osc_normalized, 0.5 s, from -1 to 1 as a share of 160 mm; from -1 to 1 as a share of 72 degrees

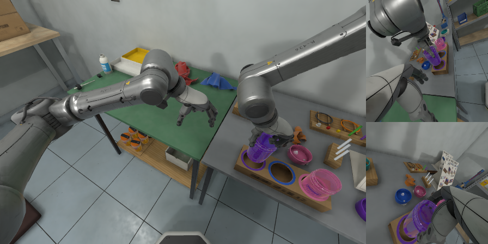R 431 -278 163, 0 0 -100, -1 -100 0, 69, tips 12 9 134, 26 95 136, 7 94 135, -12 47 60. L 495 -45 191, 0 0 -100, -9 100 0, 96, tips 9 5 134, 26 -107 135, 7 -107 136, -11 -43 71. Base. Camera 134 -1 607, 66 0 -75, 0 -100 0

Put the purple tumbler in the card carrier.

[-0.005, -0.006, -0.090, 0.000, 0.000, 0.000, -0.04, 0.000, -0.001, -0.006, 0.000, 0.000, 0.000, 0.000, 0.000, 0.000, 0.000, 0.000, 0.000, 0.000, 0.000, 0.000, 0.000, 0.000, 0.000, -0.85, 0.000, 0.000, 0.000, 0.000, 0.000, 0.000, 0.000, 0.000, 0.000, 0.000, 0.000, 0.000, 0.000, 0.000, 0.000]
